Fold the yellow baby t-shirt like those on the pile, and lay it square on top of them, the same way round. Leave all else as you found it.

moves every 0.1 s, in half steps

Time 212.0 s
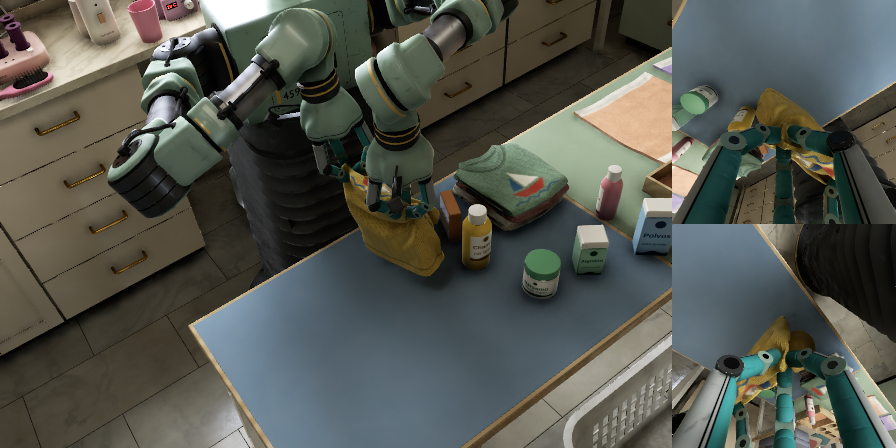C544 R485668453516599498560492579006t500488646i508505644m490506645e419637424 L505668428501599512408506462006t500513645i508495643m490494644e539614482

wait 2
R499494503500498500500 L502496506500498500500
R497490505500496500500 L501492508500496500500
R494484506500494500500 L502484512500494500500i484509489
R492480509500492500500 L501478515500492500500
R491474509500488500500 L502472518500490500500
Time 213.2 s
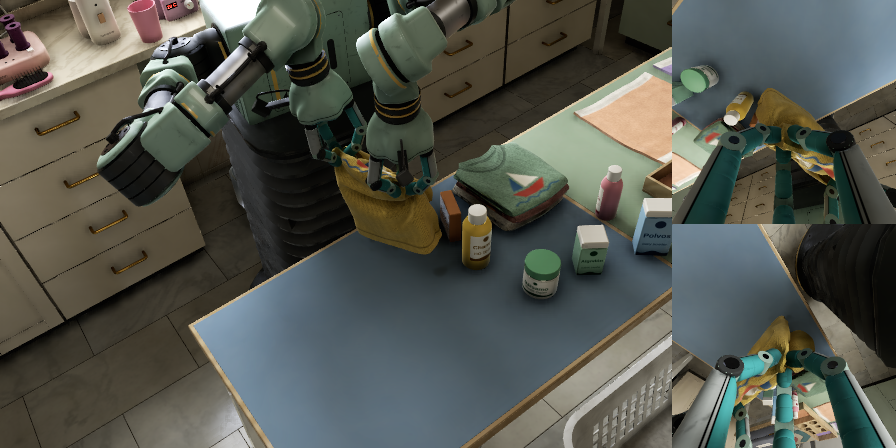C544 R482661456516599500549492587006t500488646i507505644m490506645e417631425 L505661433500599512414506449006t500513645i508496643m491494644e542609486

R488478515500474500500 L509478539500474500500
R490486514500472500500 L511486540500472500500
R492490515498470501500 L515490544500470500500
R497492516498468501500 L517492545500468500500
R502494518499468503500i494496497 L521494550500468500500e550512523
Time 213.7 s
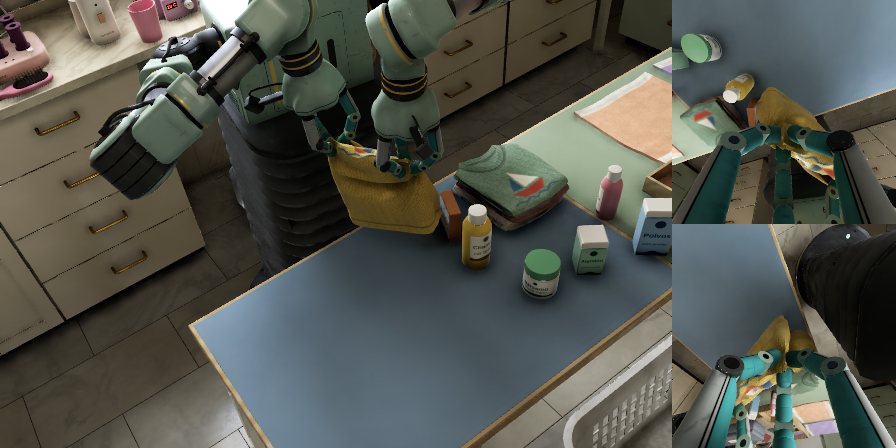C544 R480658458516599503531492595006t500488646i507505644m489506645e416629425 L508658441498599512426506433006t500513645i508496643m491494644e550608491

R504494518501466502500 L522494552500466500500
R508494518501466502500 L527496554500466500500
R510494518500466500500m508496496 L527496554500466500500
R515496518498466501500 L527496556500466500500
R516496518498466501500 L527496556502466499500
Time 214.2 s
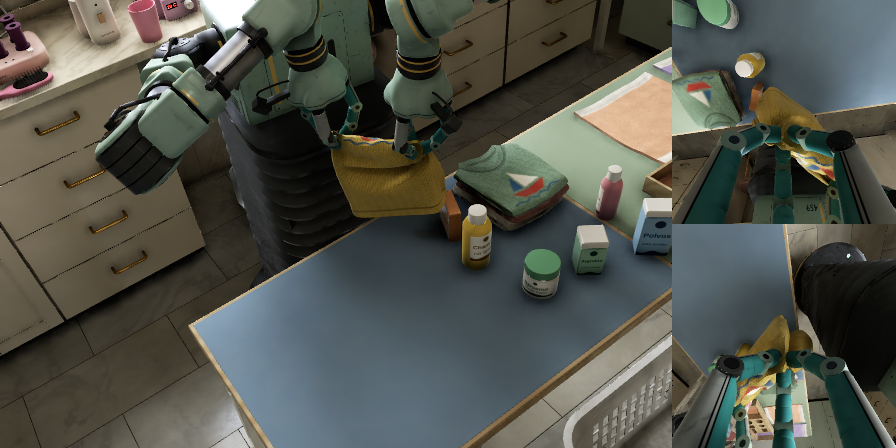C544 R481657461514599506508493599006t500488646i507505644m489506645e418627426 L512657451495599510443506418006t500513645i509496643m491494643e561610497

R518496517498466501500 L527496554502466499500
R518496517501468502500 L529496554502468499500
R518498517501468502500 L528498552500468500500
R520498516500470500500 L528498552500470500500t500484492
R525498517498470501500 L528498552500470500500
